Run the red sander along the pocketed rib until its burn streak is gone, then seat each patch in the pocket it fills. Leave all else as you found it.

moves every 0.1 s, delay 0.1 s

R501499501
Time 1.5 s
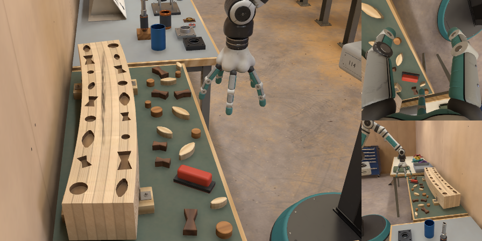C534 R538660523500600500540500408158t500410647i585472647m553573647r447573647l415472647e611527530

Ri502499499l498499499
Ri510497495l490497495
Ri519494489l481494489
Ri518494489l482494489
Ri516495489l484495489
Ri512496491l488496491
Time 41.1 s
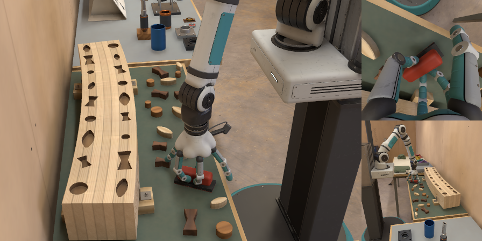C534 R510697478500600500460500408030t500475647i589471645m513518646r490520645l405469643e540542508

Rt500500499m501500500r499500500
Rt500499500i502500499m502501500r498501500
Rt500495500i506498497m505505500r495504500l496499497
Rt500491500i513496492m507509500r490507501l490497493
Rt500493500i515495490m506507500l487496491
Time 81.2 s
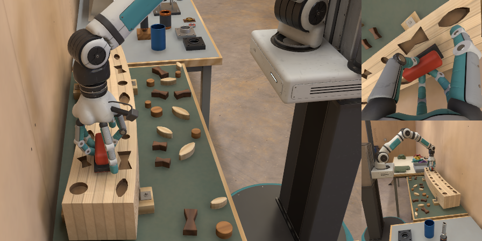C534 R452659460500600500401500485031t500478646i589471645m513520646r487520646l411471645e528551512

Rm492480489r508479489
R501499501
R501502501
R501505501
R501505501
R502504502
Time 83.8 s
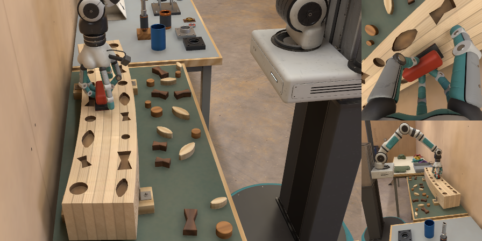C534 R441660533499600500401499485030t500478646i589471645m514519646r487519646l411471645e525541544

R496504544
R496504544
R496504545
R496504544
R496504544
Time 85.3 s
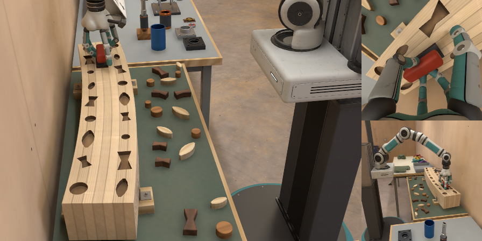C534 R431660599500600500401499486030t500478646i589471645m513520645r490521645l411471645e518551573

R495504543
R495504543
R496504544m489483489r508481489
R497504539
R498504532
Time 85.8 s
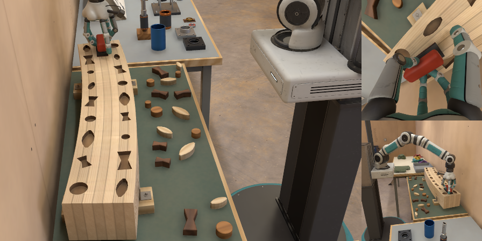C534 R428661621500600500401500486029t500478646i589471645m512520645r491521645l410471645e515561583

R499504523
R499504515
R500504508
hold
hold
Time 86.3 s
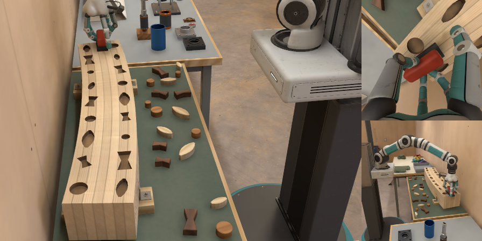C534 R427661628500600500401500486029t500478646i589471645m512520645r491521645l410471645e514565586

hold
Rl492497495
Rl489496493
Rl487496492
Rl488496492
Rl489496492
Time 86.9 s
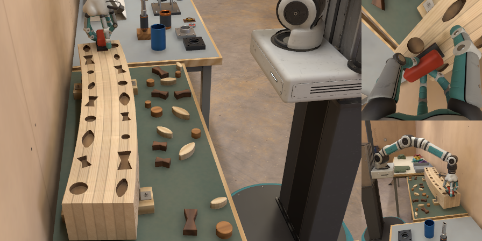C534 R427661628499600500401499486029t500478646i589471645m512520645r491521645l397467637e514565586

Rl491497492
hold
hold
hold
R502497500
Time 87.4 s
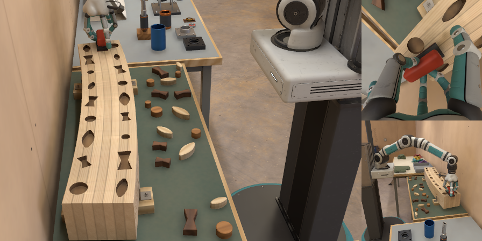C534 R427661628499600500401499486029t500478646i589471645m512520645r491521645l390464630e514565586

R503495499
R508489492
R514484483
R523485471501497500500
R530491461500495500500
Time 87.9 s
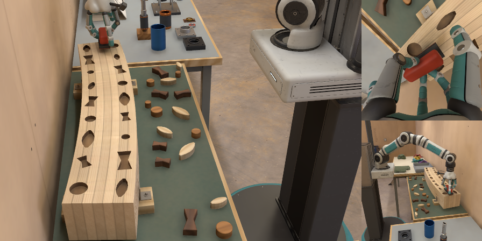C534 R432656622500600500401500484029t500478646i589471645m512520645r490521645l390464630e519555582

R533495457500493500500
R533498457500491500500
R533500457500490499500
R533501457499490499500
R533502458499491499500
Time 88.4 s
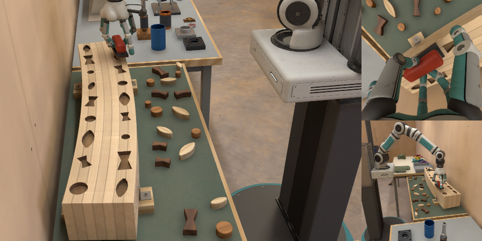C534 R450656599499600500405500468029t500478646i589471645m512520645r490521645l390464630e531537570

R534503458500491500500
R533504457500490500500
R532504457499490499500
R530505457499491499500
R530506456500491500500
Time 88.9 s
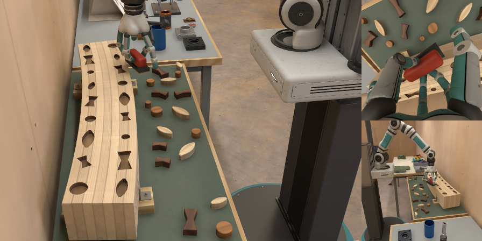C534 R467658575500600500412500452029t500478646i589471645m512520645r490521645l390464630e542528560

R529507455500490500500
R528508455499490499500
R527509455499491499500
R526509455499491500500
R525510455499490500500
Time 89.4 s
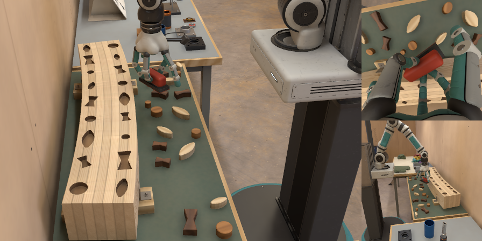C534 R481663551500600501422500438029t500478646i589471645m512520645r490521645l390464630e549524551

R524510454500490500500
R523512454500491500500
R522512454499491500500
R520513453499490500500
R519514453499490500500
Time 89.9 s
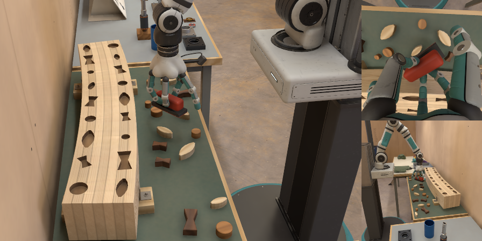C534 R493670525499600501434500425029t500478646i589471645m512520645r490521645l390464630e550524542

R518515453499490499500
R517516453499491499500
R517517453499491500500
R517518454499490500500
R516520455499490500500
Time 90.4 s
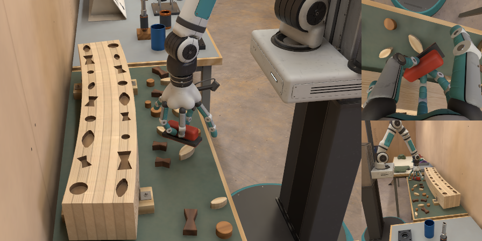C534 R502679500500600501449501414029t500478646i589471645m512520645r490521645l390464630e547529527

R515522456499491500500
R515526459499493500500
R513529463499495500500
R509527475
R504523487
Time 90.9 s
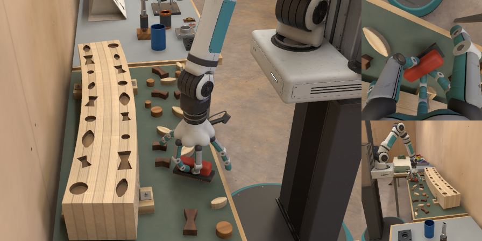C534 R510694479500600501460501409029t500478646i589471645m512520645r490521645l390464630e542540511

R501515496
R501508499
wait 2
R500504501t500519490m493487493r506485493l499500499
Rt500507497m497495498r502495498l499500500
Rt500499500m500501500r500500501l499500500
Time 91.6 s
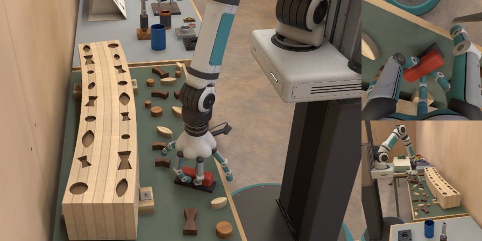C534 R510697478499600501459500409029t500478646i589471645m512520645r490521645l389464630e541542508

Rr500501500l501500500
Rm501501500r499501500
Rt500500499l501500500
Rt500497500i502499499m503502500r497502500
R501499501t500492500i509497495m506506501r493505501l498499499
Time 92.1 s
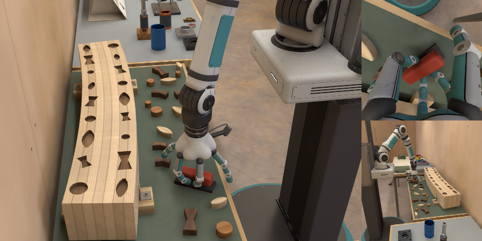C534 R510699478500600501459500409034t500475646i589471645m513522645r489523645l391464631e540543508

Rt500490500i513496493m507507501r491506501l497499498
Rt500494500i517494489m505504501r493504501
Ri514495490r496501501l498500499
Ri510497492
Ri506498495l499500500
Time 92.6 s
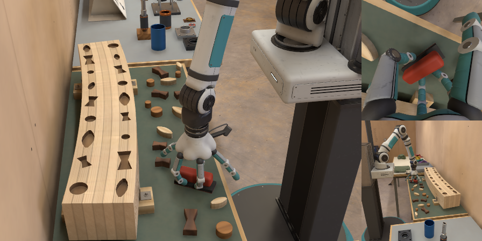C534 R510698478500600501459500409051t500466646i609465632m519527646r480527647l387464629e540543508

hold
Ri502499498
hold
R500498501
R500491501
R501484501
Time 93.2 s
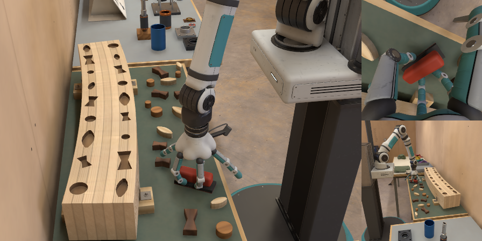C534 R510697478500600500459500409051t500466646i612463629m519527646r480527647l387463629e541542508

R501480501
R501479501
R501477501
R501476501
R501480501
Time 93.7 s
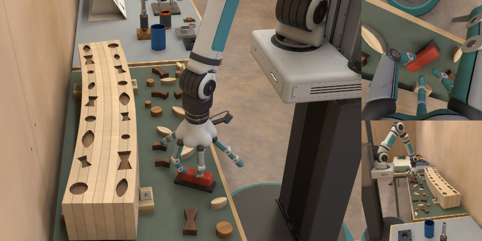C534 R510686478499600500459500409051t500466646i612463629m519527646r480527647l387463629e547535514

R500488501
R500504501
R500517501
R501519501
R501513501
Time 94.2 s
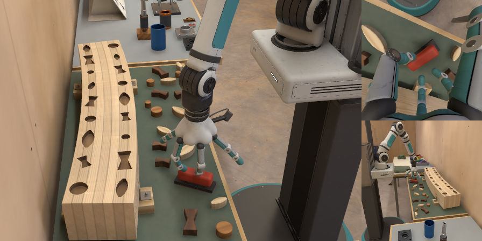C534 R510689478500600501459501409051t500466646i612463629m519527646r480527647l387463629e545537513

R501506501
hold
hold
hold
R501507499499497500500t500502501m499498501r502497500
R501515498500495500500t500504501m498497501r503495500
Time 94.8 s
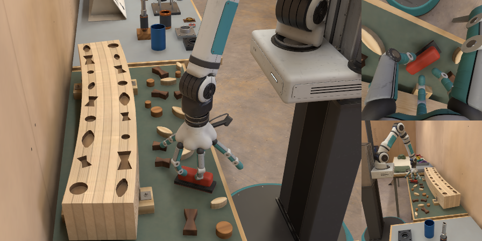C534 R510692478500600500461500408050t500467646i612463629m519527646r481527647l387463629e543538511

R501514499500497500500t500504500m497496500r503495500
R501509500t500506500m497495500r504495500
Rt500506500m496495500r504495500
Rt500505500m497495500r504495500
R501499501t500501500m496495500r504495500
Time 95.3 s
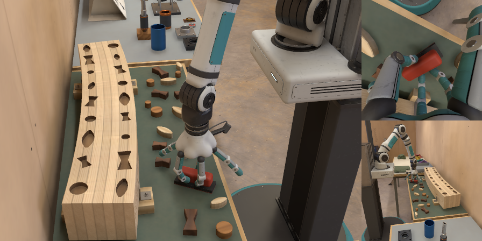C534 R510696477500600500463500407035t500474647i612463629m515520647r486520647l387463629e541542508

Rm496495499r501499499
Rt500507497i500500501m497496497r504495497l501500501
Rt500518492i496501503m493490494r508488493l504501504
Rt500526486i494502505m489484489r512482489l506502505
Rt500526484i492503507m488482488r512480487l507502506
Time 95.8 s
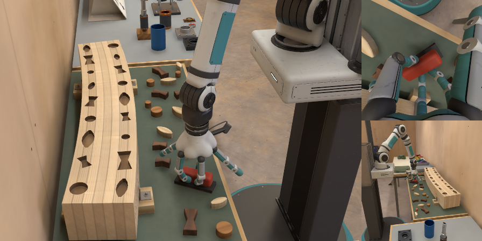C534 R510697477500600500463500407029t500476647i608465634m512519646r488518647l390464632e541542508

Ri494502504m489481488r512479487l506502505
R501497501t500525485i497501502r511479487l506502505
R500492501i498501501m490480488l506502505
R499484500l506502504
R494472499l503501502
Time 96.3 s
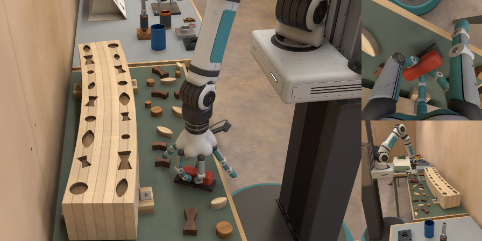C534 R510693477500600500463500407029t500477646i596469642m511519646r489518647l399467639e543540510

R488461497500503500500
R480454494500512500500
R474453492500522500500m491480488r510478487
R469455491500527500500
R466458490500527500500
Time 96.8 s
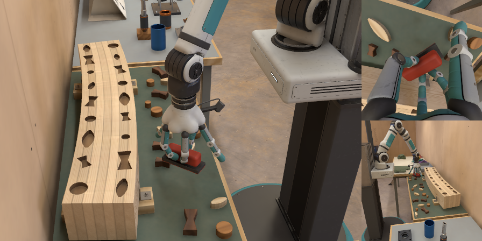C534 R498671474500600500439500421029t500477646i595469643m512518646r489518647l403469642e548532519

R463462489500527500500
R460466488500527500500
R456472487500527500500i504498497m492479488r509478487
R453478487500528500500
R451485486500528500500
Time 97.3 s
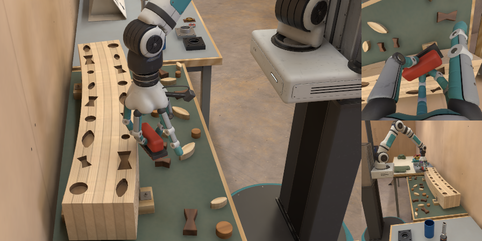C534 R475655466500600500408501461029t500477646i595469643m512518646r489518646l403469642e542535519

R450493486500525501500
R454503487500516501500i504499497r508477487
R461510490
R475513494499501501500
R489512498
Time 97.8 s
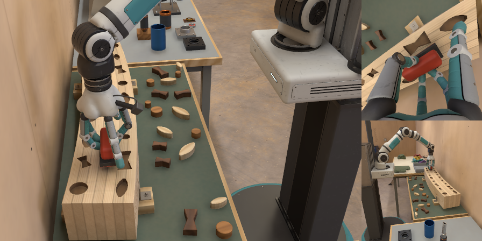C534 R453657460501600501401501485029t500476646i595469643m512518646r488518646l403469642e528550513

R498506501
R501501501
hold
Rm493479488r507477487
R501499502
R500500506
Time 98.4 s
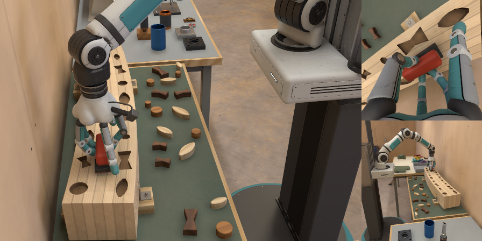C534 R452659460500600500401500485029t500476646i595469643m512518646r488518646l403469642e528551512

R499502511
R498502518
R498502524
R497503531
R496503537
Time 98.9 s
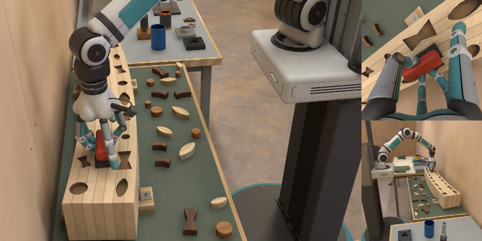C534 R451660468500600500401500485028t500476646i595469643m512518646r488518646l403469642e527548517

R495503539m494479488r506477487
R495504539
R496504540
R496504540
R496504540
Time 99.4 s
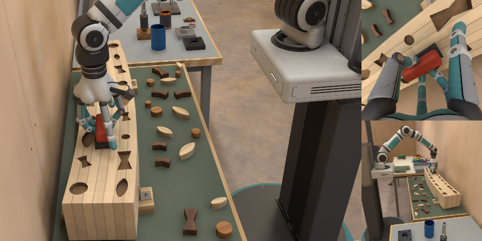C534 R448660487500600500401500485028t500476646i595469643m512518646r488517646l403469642e527544526

R496504540
R496504540m495479489r505477488
R496504540
R496504540
R496504540
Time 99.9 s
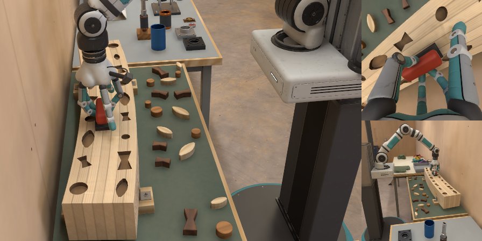C534 R445660508500600500401500485028t500476646i595469643m512517646r488517646l403468642e526541534

R496504540
R496504540
R496504540
R496504540m496479489r504477488
R496504540
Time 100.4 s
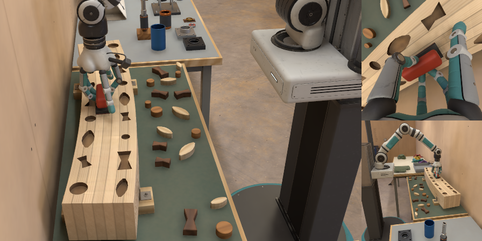C534 R442660528500600500401500485028t500476646i595469643m512517646r488517646l403468642e525541543

R496504540
R496504540
R496504540
R496504539
R496504539t500526484r503477488
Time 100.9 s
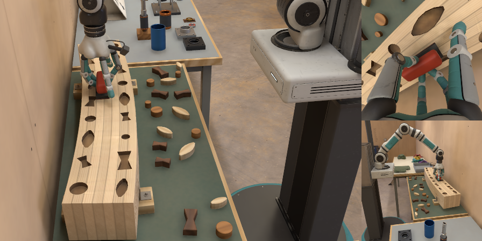C534 R439660548500600500401500485028t500476646i595469643m512517646r488517646l403468642e524541551

R496504540
R496504540
R496504540
R496504539
R496504539
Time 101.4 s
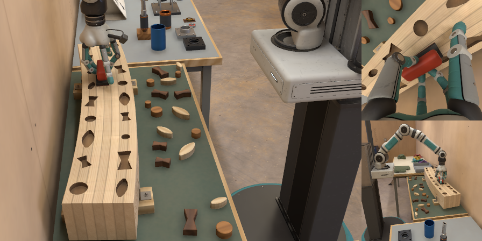C534 R436660568500600500401500485028t500476646i595469643m513517646r488517646l403468642e522544560

R496504540m497479490r502477489
R496504540
R496504539
R496504539
R496504539
